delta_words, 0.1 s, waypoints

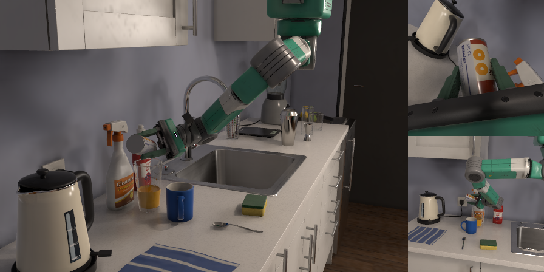R -178 305 1179, -79 7 -61, -42 -79 45, 52. Camera 515, 0 23 97, 100 0 0

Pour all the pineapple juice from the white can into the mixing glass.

R right 0 tipaway 0 close 6
